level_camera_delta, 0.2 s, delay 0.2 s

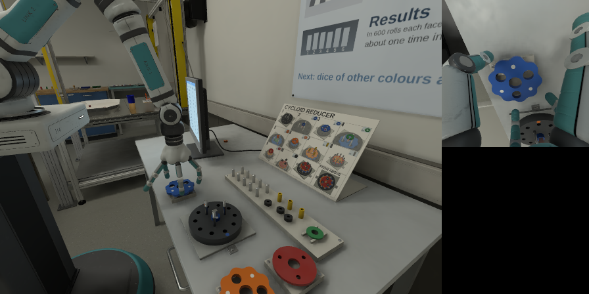R -164 381 636, 0 100 0, 80 0 -60, 122, tips 0 -69 147, 113 -36 129, 41 56 147, -40 56 147, -112 -37 129. Base. Camera 436, -1 37 93, 100 3 0

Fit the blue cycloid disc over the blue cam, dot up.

R500519500500500500490t500506500i500500500m496495500r502497500l500500500
